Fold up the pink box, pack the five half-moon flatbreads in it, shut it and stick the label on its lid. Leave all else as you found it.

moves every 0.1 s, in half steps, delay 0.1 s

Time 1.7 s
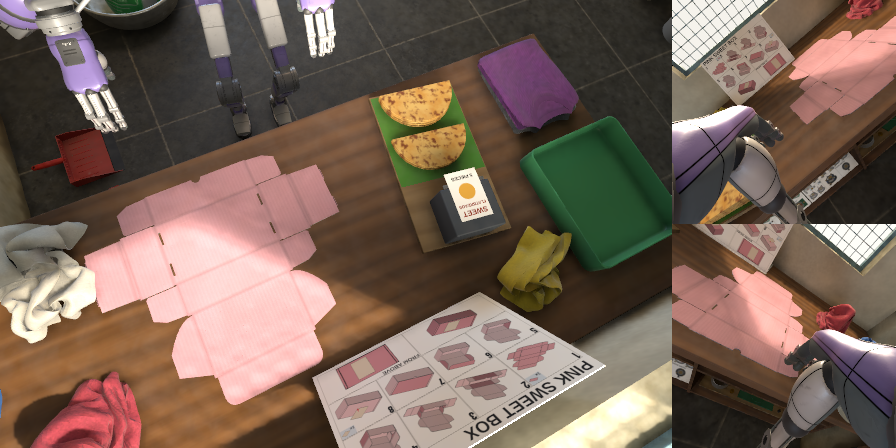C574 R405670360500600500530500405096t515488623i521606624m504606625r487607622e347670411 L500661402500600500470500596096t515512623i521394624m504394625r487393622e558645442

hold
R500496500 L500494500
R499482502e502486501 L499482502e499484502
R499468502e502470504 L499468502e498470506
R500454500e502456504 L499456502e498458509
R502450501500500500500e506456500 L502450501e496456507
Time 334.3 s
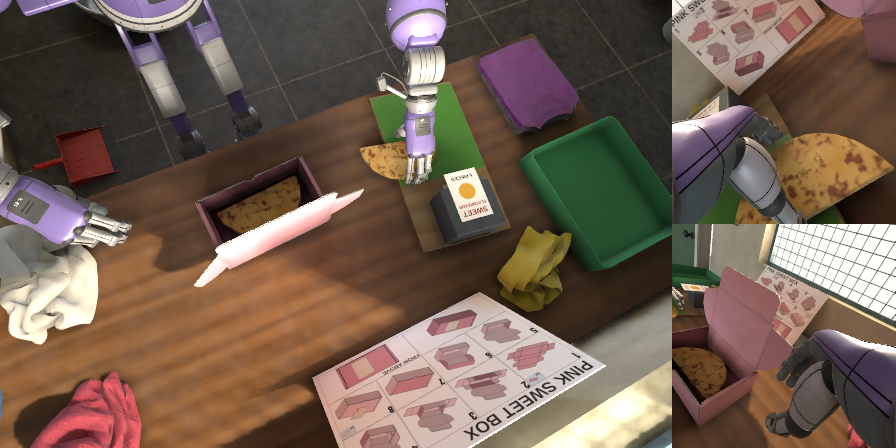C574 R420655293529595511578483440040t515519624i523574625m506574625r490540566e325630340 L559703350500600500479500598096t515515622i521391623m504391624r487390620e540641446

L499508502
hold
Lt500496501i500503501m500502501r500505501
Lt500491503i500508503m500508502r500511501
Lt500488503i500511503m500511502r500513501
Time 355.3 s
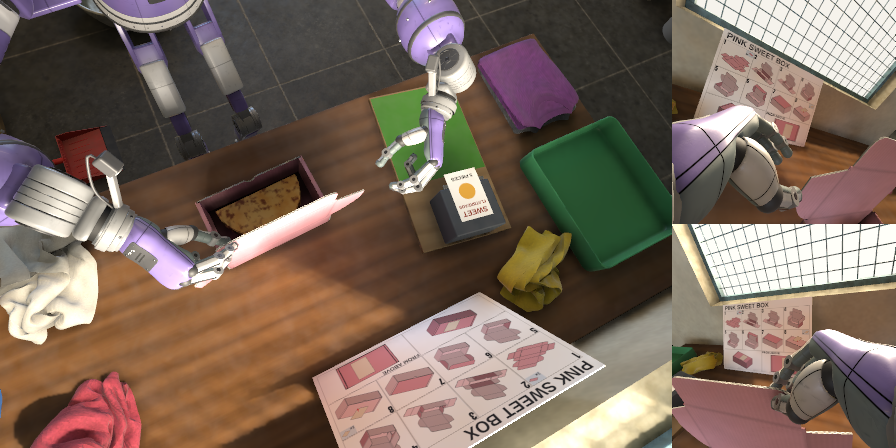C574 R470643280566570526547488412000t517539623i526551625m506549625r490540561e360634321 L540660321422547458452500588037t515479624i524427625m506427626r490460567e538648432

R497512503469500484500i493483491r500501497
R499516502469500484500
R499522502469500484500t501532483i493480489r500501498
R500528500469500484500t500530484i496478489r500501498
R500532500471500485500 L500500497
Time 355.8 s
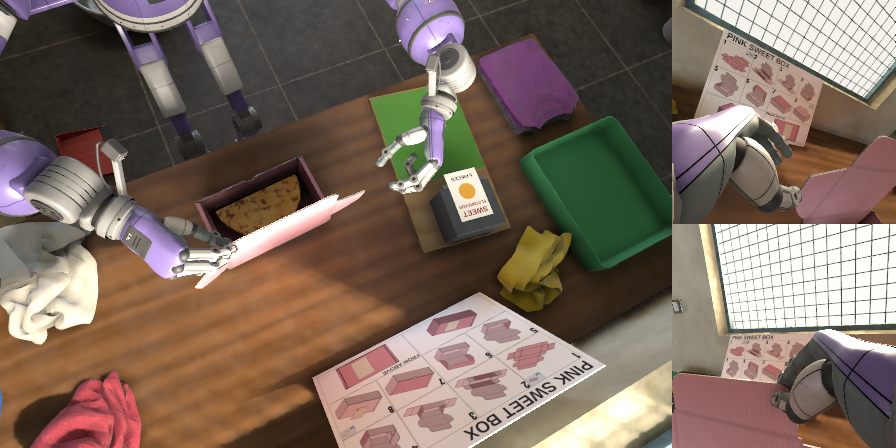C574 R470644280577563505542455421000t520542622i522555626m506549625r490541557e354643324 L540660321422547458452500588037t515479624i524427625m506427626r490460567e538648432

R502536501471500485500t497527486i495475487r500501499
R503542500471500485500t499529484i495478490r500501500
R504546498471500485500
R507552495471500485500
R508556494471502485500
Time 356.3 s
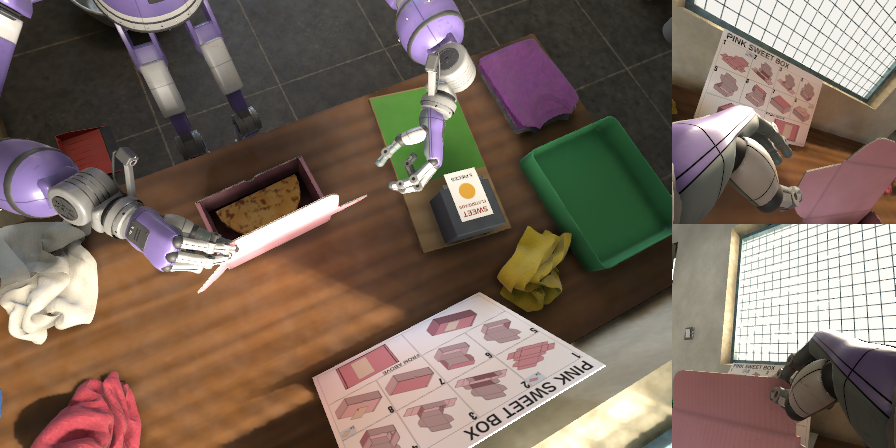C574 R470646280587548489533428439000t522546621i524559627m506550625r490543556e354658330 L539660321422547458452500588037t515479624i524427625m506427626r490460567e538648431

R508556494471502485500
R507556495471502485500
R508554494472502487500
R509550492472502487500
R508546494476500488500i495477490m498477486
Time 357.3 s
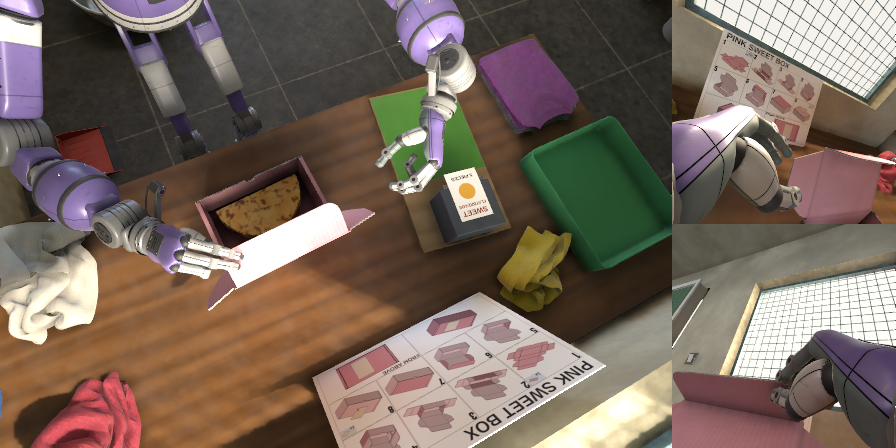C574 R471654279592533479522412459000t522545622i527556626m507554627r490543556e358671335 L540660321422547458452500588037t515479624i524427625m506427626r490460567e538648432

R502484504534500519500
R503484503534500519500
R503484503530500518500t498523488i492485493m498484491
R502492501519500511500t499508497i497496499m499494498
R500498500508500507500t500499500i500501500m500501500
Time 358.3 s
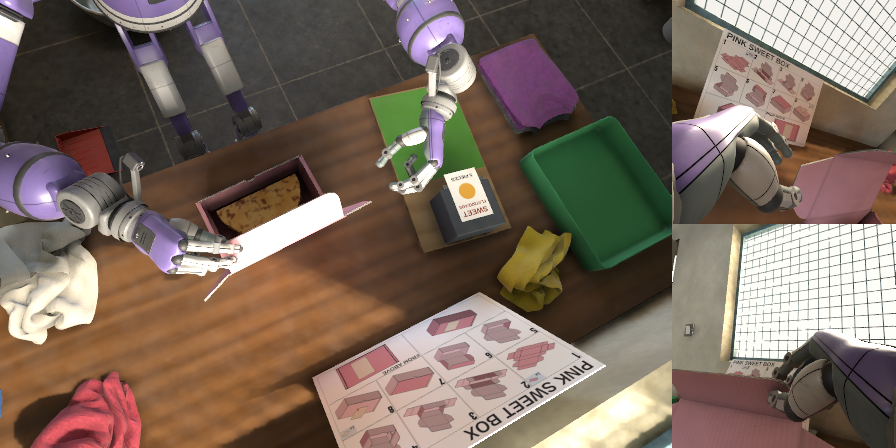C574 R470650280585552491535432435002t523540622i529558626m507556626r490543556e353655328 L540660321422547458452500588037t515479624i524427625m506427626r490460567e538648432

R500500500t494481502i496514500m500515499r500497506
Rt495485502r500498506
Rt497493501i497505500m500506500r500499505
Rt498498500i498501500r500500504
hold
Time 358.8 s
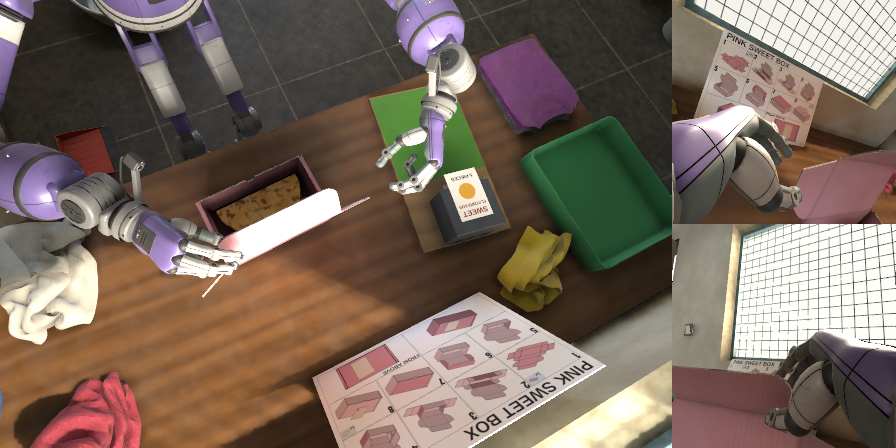C574 R470650280585552491535432435036t516521624i525573625m507572625r490540564e353655328 L540660321422547458452500588037t515479624i524427625m506427626r490460567e538648432

Rt499500500
R496498499
R472482502
R445464506
R433456508
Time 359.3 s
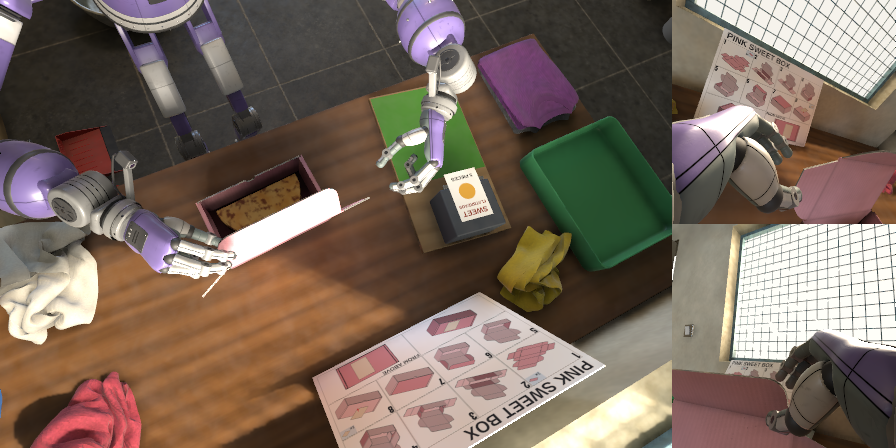C574 R464646280585552491535432435036t515521624i524573625m507572625r490540566e348651329 L540660321422547458452500588037t515479624i524427625m506427626r490460567e538648432

R438460508503500500500
R465478504
R489492501
hold
hold
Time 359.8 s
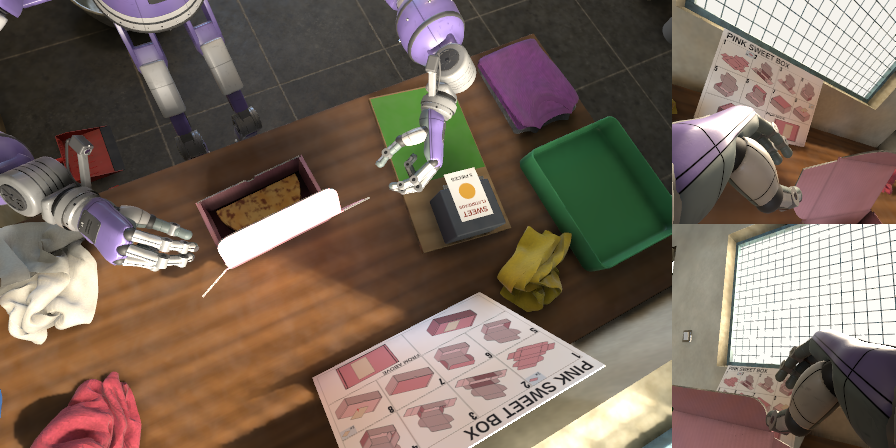C574 R456640281585552492535433435036t515521624i524573625m507572625r490540566e340644331 L540660321422547458452500588037t515479624i524427625m506427626r490460567e538648432

hold
hold
hold
R500500497
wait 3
R495502493512496508500 L498502496502500501500
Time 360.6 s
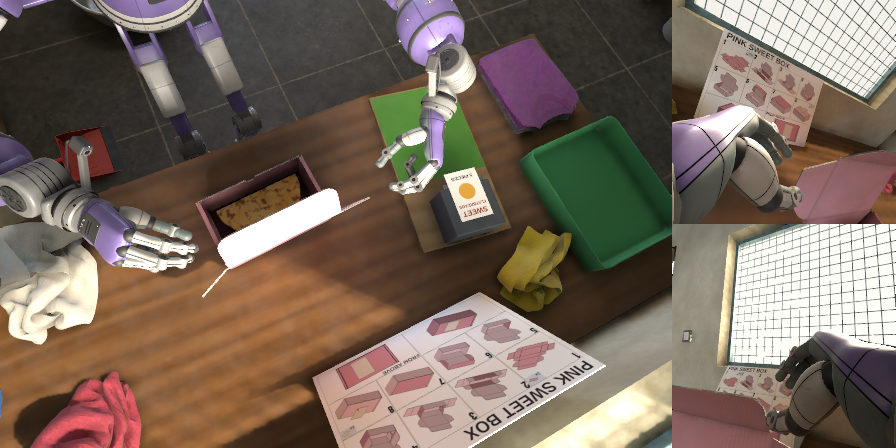C574 R456640281585552492535433435036t515521624i524573625m507572625r490540566e340644331 L540660321422547458452500588037t515479624i524427625m506427626r490460567e538648432

R487506484524496515500 L498504493504500501500
R480502477525498516500i499500500 L497504492504502501500
R481504479525498516500 L497504492503502503500
R484504479525498516500 L498506493503500503500
R486506483528496516500 L497506492504500501500
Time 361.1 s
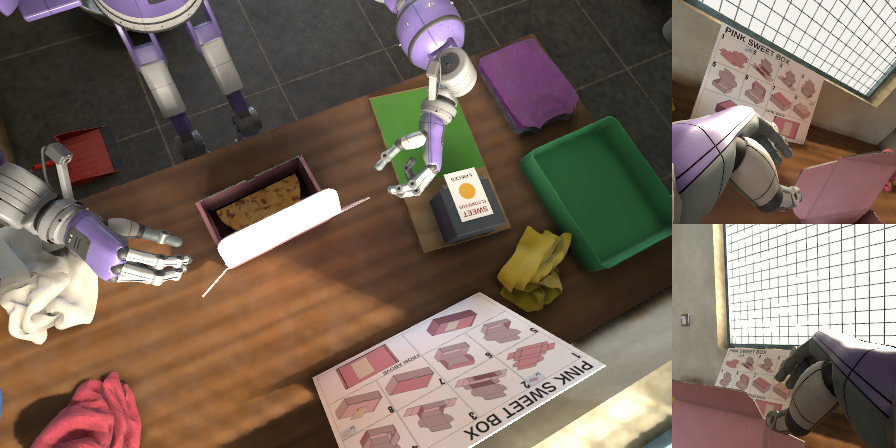C574 R452642277578563506544452424036t515521624i523573625m507572625r490540566e339626329 L539661319421547460453496588037t515479624i524427625m506427626r490460567e537647429

R486506483530494518500 L495506490504500501500
R486508480530494518500 L497504492503500503500
R488510477528496516500 L498506493503500503500
R488512474529496515500 L498506490503502503500
R489518472532496512500 L498506490504502501500
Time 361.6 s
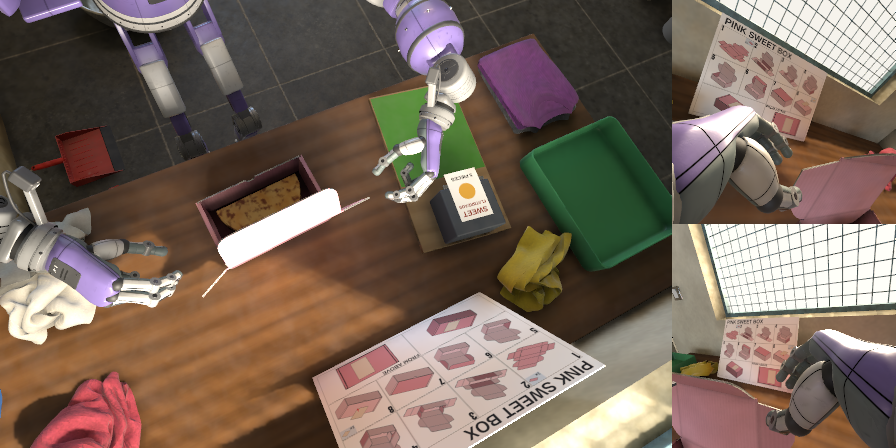C574 R448644272566569528553482417036t515521624i523573625m507572625r490540566e346625325 L538663317420547462453493588037t515479624i524427625m506427626r490460567e537647425

R491530471533498507500 L497506492506500502500
R499546470531498500500 L497506492
R509562471531500492500 L497504492503502503500
R515572471529504485500 L498504490503502503500e499492486
R517580467528506482500 L498506490504500501500
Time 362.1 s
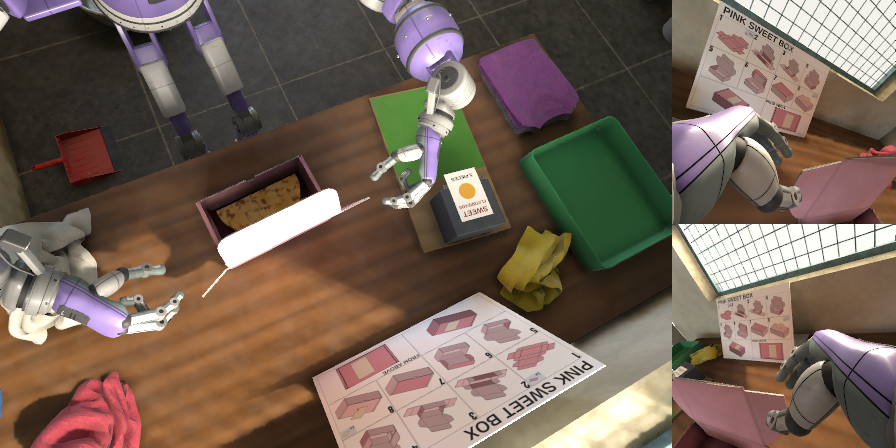C574 R448656265566557549555507417036t515521624i523573625m507572625r490540566e359633321 L537664315419546465455488588037t515479624i524427625m506427626r490460567e536647422

R514562475522504487500 L500504494504500501500
R506530490 L498502499
hold
R500500500500502500500
hold
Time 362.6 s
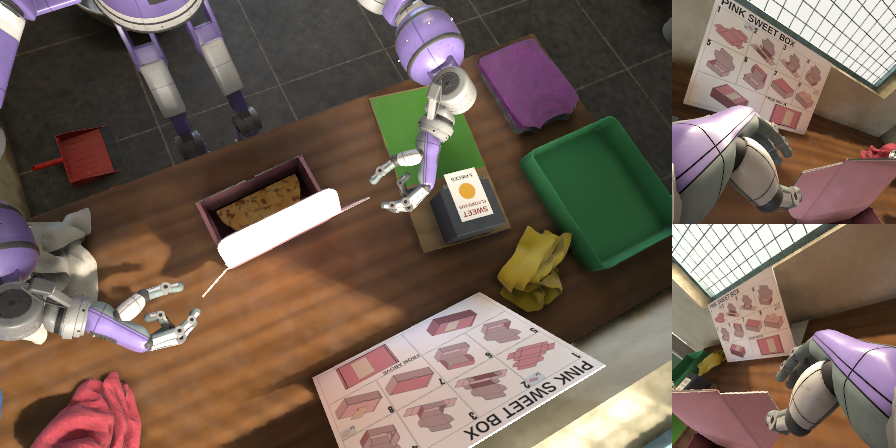C574 R450665261571546554554514417036t515521624i523573625m507572625r490540566e366639320 L537665314418546466455486588037t515479624i524427625m506427626r490460567e536646421

R508506507 L491506495
R521516518 L475516489
R530522526e494504500 L461522485
R536522528500498500500 L456522483
R526514519 L468514488
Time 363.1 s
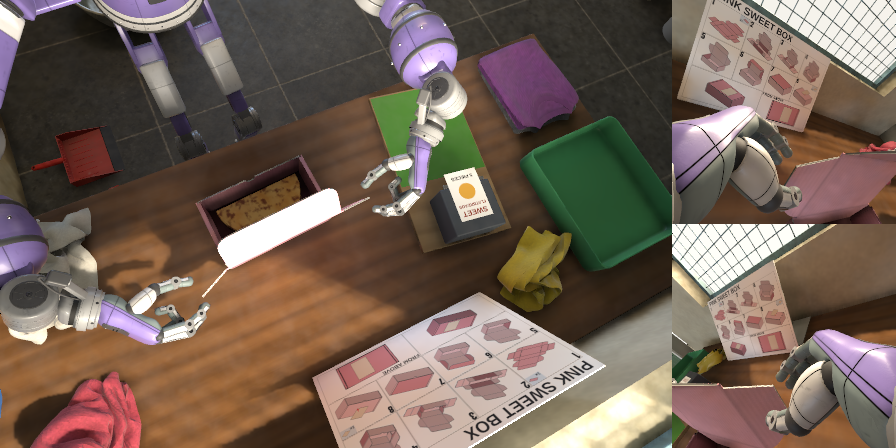C574 R455669265571546554554514417036t515521624i523573625m507572625r490540566e365640320 L531668311418546466455486588037t515479624i524427625m506427626r490460567e535648420

R514510512 L484508494
hold
hold
Rt500505500i500495500m500495500 Lt500495500i500505500m500506500
hold
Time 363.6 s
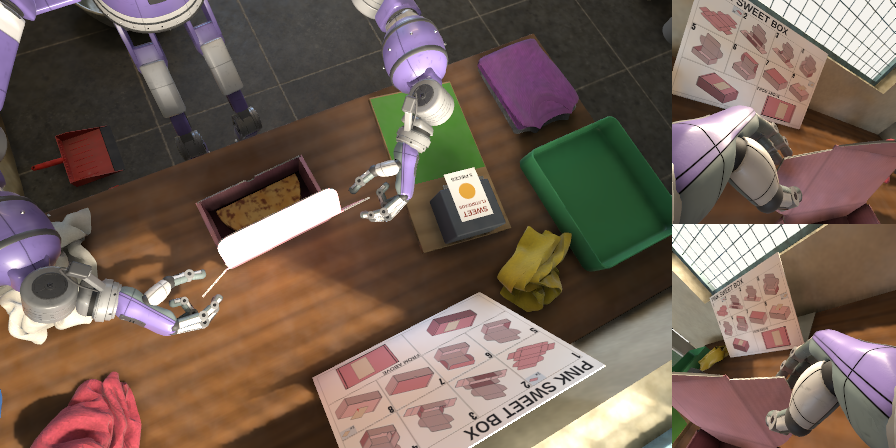C574 R458671267571546554554514417035t515522624i523572625m507571626r490540566e365641321 L528670310418546466455486588035t515478624i524428625m506429626r490460567e535649420

Ri500495500m500494500 Li500505500m500506500
Rt500504500i500495500m500494500 Lt500497500i500505500m500506500
Rt500504500i500495500m500494500 Lt500497500i500505500m500506500
Ri500495500m500494500 Lt500497500i500505500m500506500
Rt500504500i500495500m500494500 Lt500497500i500505500m500506500
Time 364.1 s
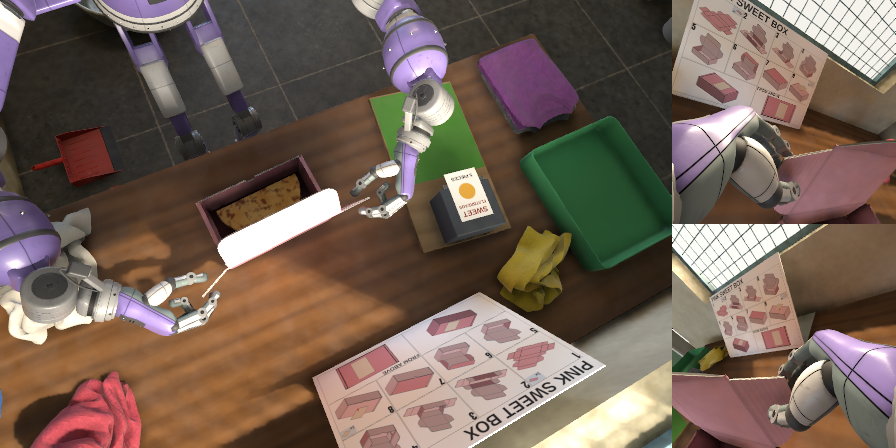C574 R458671267571546554554514417019t516529624i523563625m507562626r490540566e365641321 L528670310418546466455486588020t515472624i524437625m506439626r490460567e535649420

Rt499504500i500495500m500494500 Lt500496500i500505500m500506500
Rt499504500i500495500m500494500 Li500505500m500506499
Rt500504500i500494500m500494500 Lt499496500i500506500m500506499
Rt500505500i500494500m500494500 Lt499496500i500506500m500505500
Rt500505500i500494500 Lt500496500i500506500
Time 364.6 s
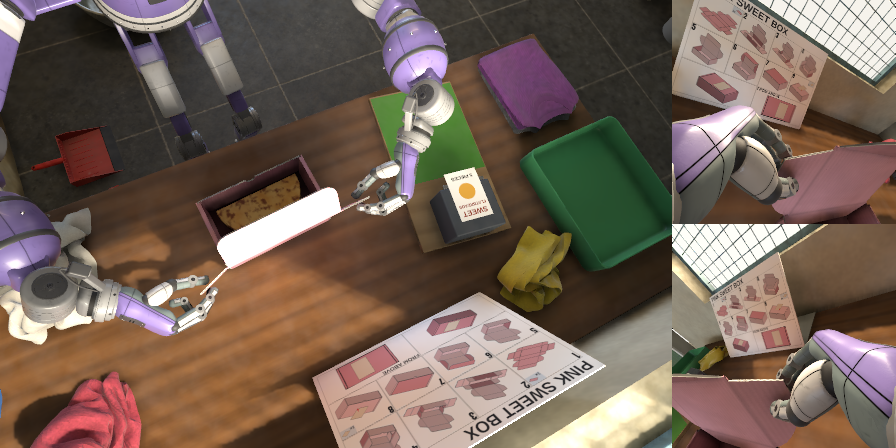C574 R458671267571546554554514417005t515534624i524555626m507553626r490540566e365641321 L528670310418546466455486588006t515467624i524445626m506448625r490460567e535649420

Rt500505500i500495499 Lt500496500i499505500m500502500
Rt501506498m499495498 Lt500496500
Rt502520491i498491495m498488493r500501498 Lt500497500
R500500500t504533483i496485492m498482489r500500497 Lt501487495i498509496m499507496r500500498
Rt505536480i495484491m499481487 Lt503473488i496515493m498513492r500500497
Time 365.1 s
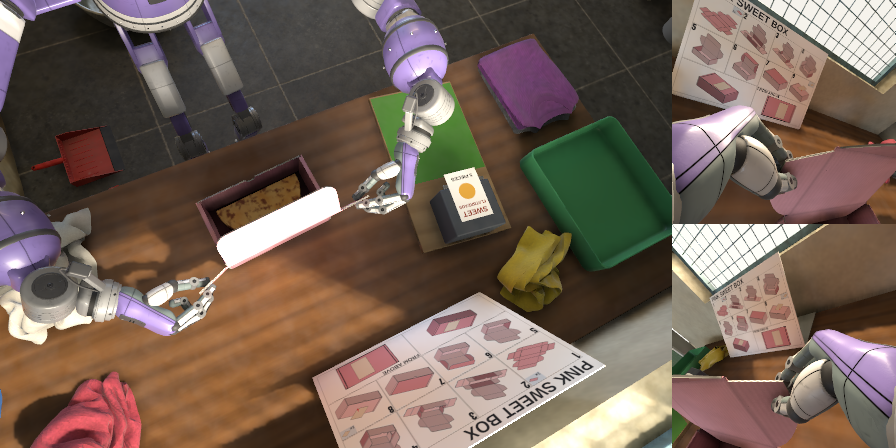C574 R458671268570546554555514417000t515538624i524550624m504550626r490541564e365641321 L528670310418546466455486588000t515464624i524448626m506450625r490460566e535649420

Ri495485492r500500497 Lt505464480i494520489m498518489
R496498502499508502500t505535481r500500497 L499500504500492500500i494519490r500500497
R489494509497522503500 L494498510500478497500t505465481i494520490r500500497
R484492518496532502500r500500497 L490496518501470496500
R483494520496534502500 L486496520501468496500r500500497
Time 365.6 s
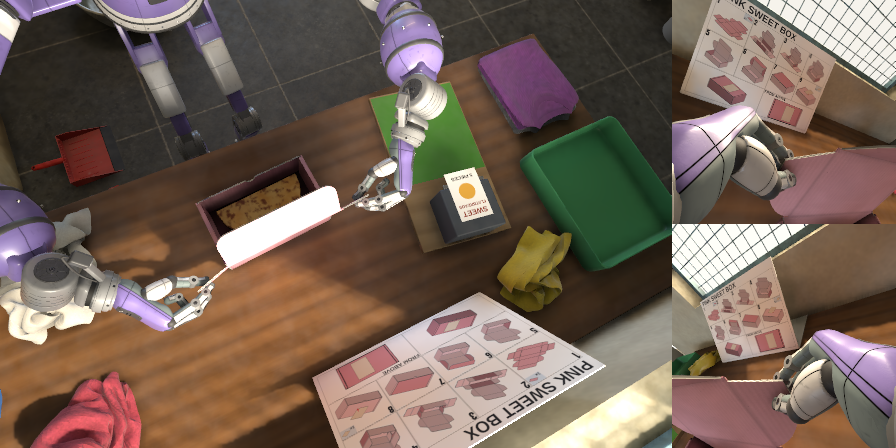C574 R456670269576548543542513410000t515539623i526550624m506550625r490540560e356638322 L527669312425548455443486581000t515462623i525450625m506451625r490460561e537647427

R487494518497530503500 L486496517501472496500
R491496513499522502500i494485492r500501498 L490498512500480497500m498518489r500499497e509474526
R495498509499520502500 L492498509498482499500
R498498509499518502500 L491498508500484500500
R496500517502514501500t506533482m498480487r500501499 L491498508501486498500r500499498
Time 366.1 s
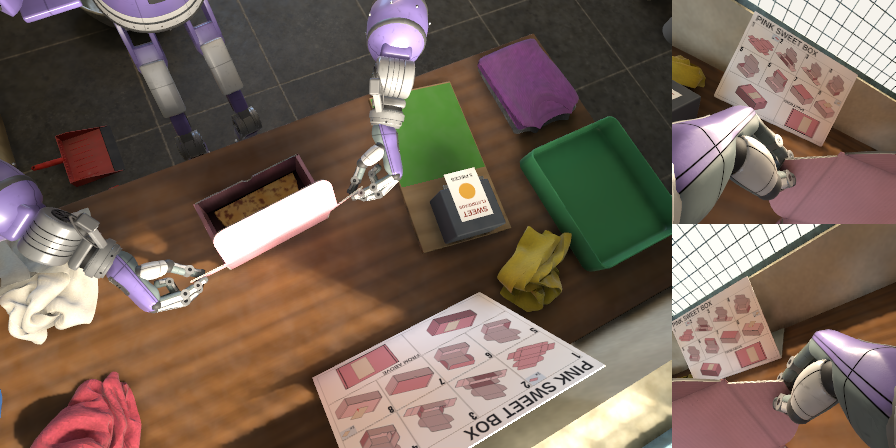C574 R454669272583550524521511403000t514539623i521551624m506551625r490541557e349623324 L525669315437550441427488568000t515462623i524450625m506450625r490459558e540642435

R496502520503512503500e495482503 L490498505501486498500
R497500513502514501500e485518505 L490498505498486499500
R501500508500516500500m498481488r500501499e485534505 L489498504498486499500e500502503
R501500508497516500500 L489498504500486500500e499504502
R500500516497520500500 L486498504501482498500
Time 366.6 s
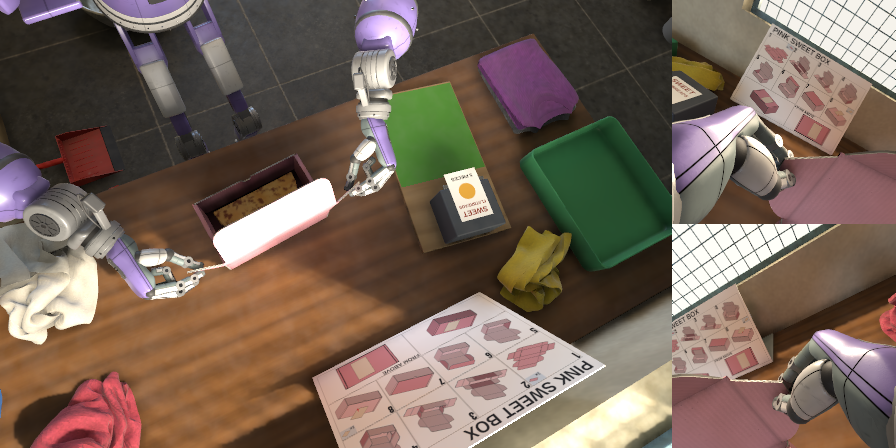C574 R453669275585551512508510401000t515539623i520551624m506550625r490543556e345626326 L523668317446551433419490557000t515461623i524450625m506450625r490458556e540643437

R499500520499528502500 L480498504500474497500
R499498526499534502500 L476496506500468497500
R502498525497536503500 L475498505500468497500
R505500525497536503500 L476498503500468497500
R505500525497534500500t504534482 L475498505500466497500
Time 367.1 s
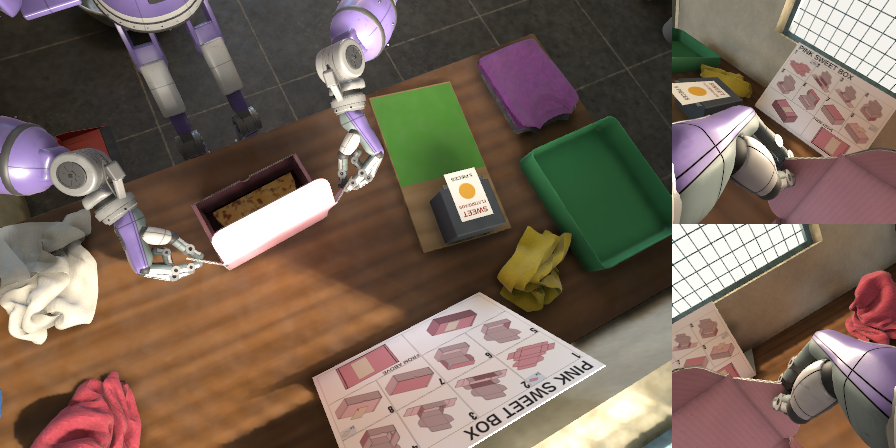C574 R453668280583553485479507403000t515539623i520551624m506550625r490543556e345633326 L520668319469553421406493532000t515461623i524450626m506450625r490458556e538649434

R508500525497534500500 L476498503500468497500e487522454
R509500523499534502500t503530485m498484490 L476500500500468497500t504470485i494518491m498518489r500499499e483520449
R510500525500524500500t501515494i500493497m499492496 L476500500500476497500t502485495i497508497m499508496
R513500522500512500500t500500499i500501500m500500501e528518492 L474500499t500501500i501500500m501500500r500501500
R511500520t500499500m500501500e518522497 L474500499i501499500m500499500r500501501
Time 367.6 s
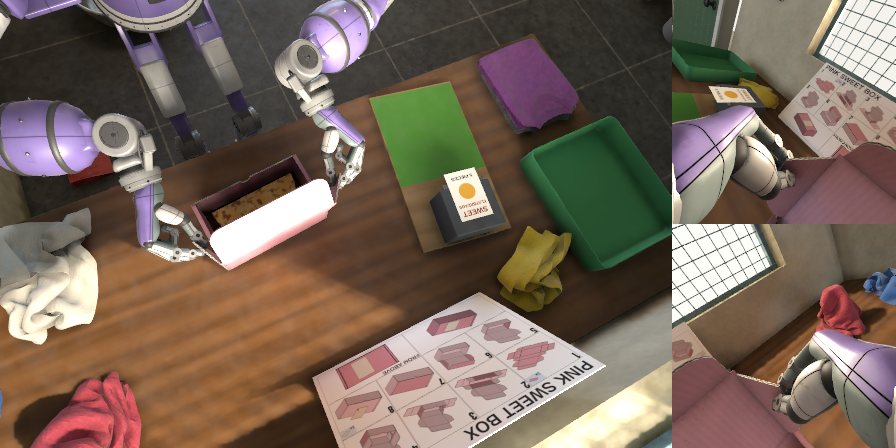C574 R454667286578552465457505410000t515537624i520552624m505550625r490543556e354637323 L515667320489553416401496510000t515462624i524449626m506450625r490457556e534654424

R513502522502500501500t500501500e514520499 L473500498t500499500i500501500m500501500
R516502524502494501500t500501500i500499500m500501500 L467500498502506501500t500499499i499501499m499500499
R521500534503486500500t500501499i500500499m500501499 L460500500500514503500t500500499i499501499m500499500
R524500536503482500500t499496499i500506499m500509499r500499502 L459500499500518503500t500506499i500493499m500490499r500500502
R524500534501482498500t499490499i501514499m500516498r500498506 L459500496499520502500t499511499i499485497m500484500r500501505
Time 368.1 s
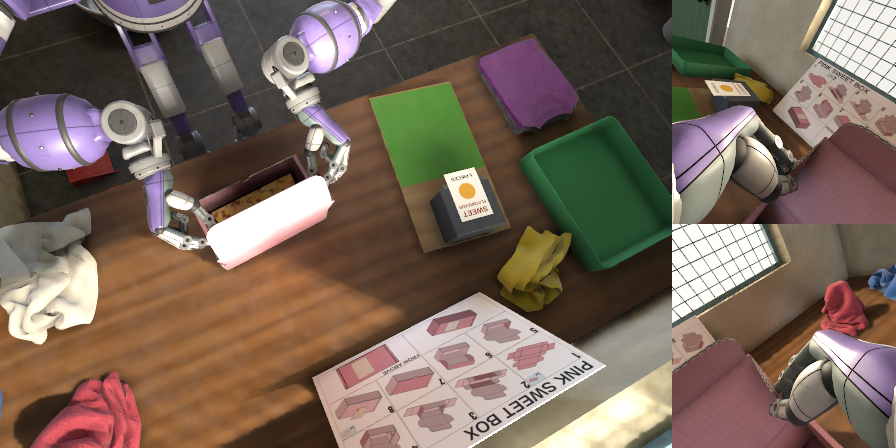C574 R459667293580553471463505407013t516531624i520562626m506556625r490543556e356640323 L506667320483552417402494517009t516469624i525442628m506447625r490458557e533655423

R517502523501486498500t499484499i502516498m500521499r500498508 L469502497500514500500t499517499i499480494m500481500r500502506
R506502508t500486500i503520498m500516500r500498506 L486502498t499519500i499475495m500483501r500501506
Rt500493501i503515498m500508501r500499504 L496502499502502501500t500509501i497480496r500501505
Ri504509499m500502501r500500503 L501502498502502501500t500500501i498494501m500495500r500500503
Rr500500502 Li500507503m500498500
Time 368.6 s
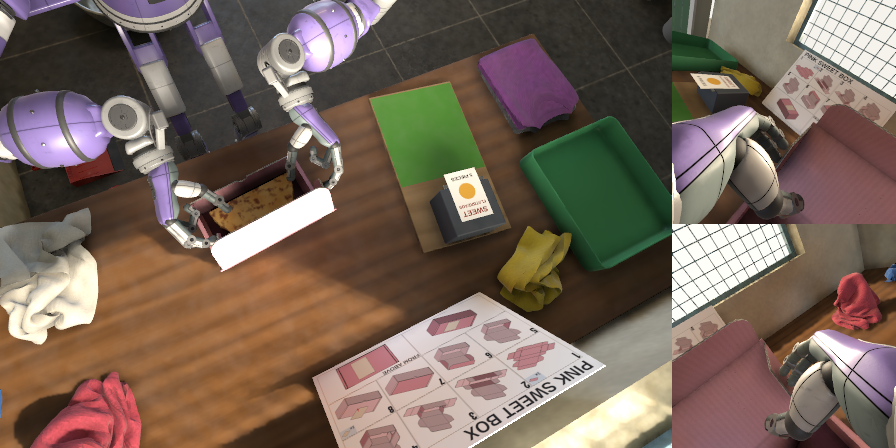C574 R461667296582552476469506405049t515517625i524584623m506577625r490540565e356640323 L502667319477552418403494523053t515486624i523412622m506423626r490460565e533656423

Ri500495502 Li501511503r500500501
Ri498492502 Li501508502
R501502498i498492501 Li500506501m500501500
Ri499493501
Ri500494500 Li500504500
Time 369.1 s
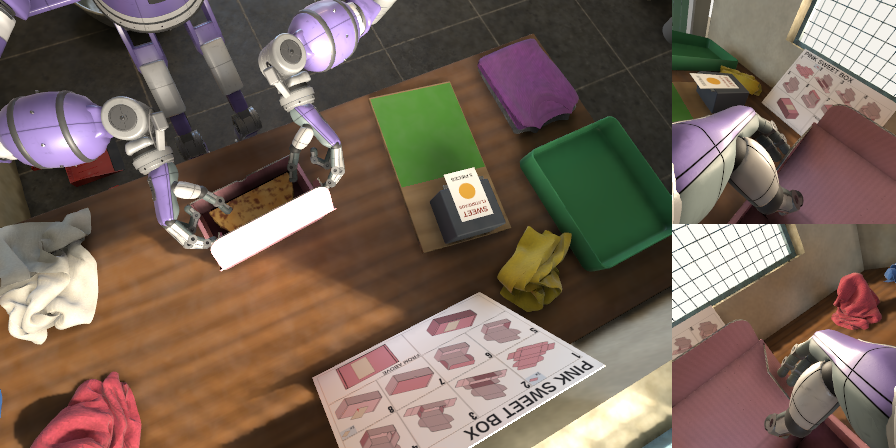C574 R461667296582552476469506405046t515517625i524579625m506576625r490540566e356640323 L502667319477553418403494523045t515483624i524422626m506423626r490460566e533656423

Ri500494500 Li500504500
hold
Ri500496500
Li500503499
hold
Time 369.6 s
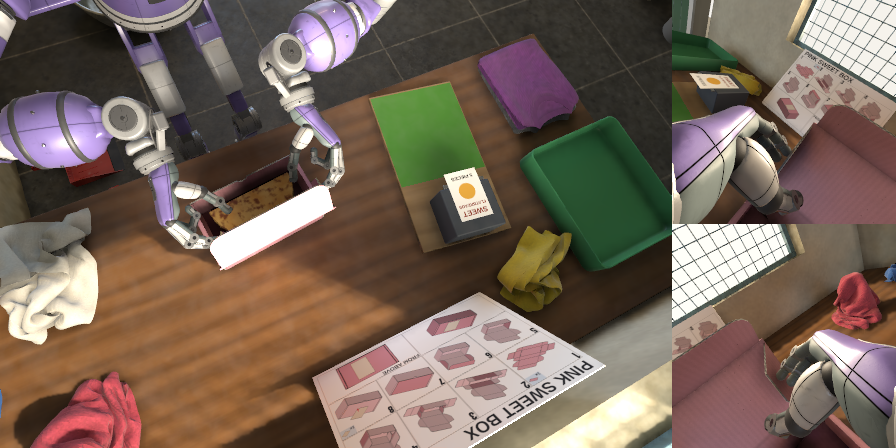C574 R461667296582552476469506405044t515517625i524575626m506576625r490540566e356640323 L502667319477553418403494523044t515483624i524424626m506423626r490460566e533656423

hold
Li500502500
R500500500 L499498502t500501500i501500500
R472492492500494500500t500499500i500500499m500501500 L513488522500506500500e516480530
R435478481500484500500t500500499m500500499 L531476550500512500500m500499500e531460574
R422474468503476500500t500498500i500503500m500502500 L542476549503522503500t500501500i500499500e531452593
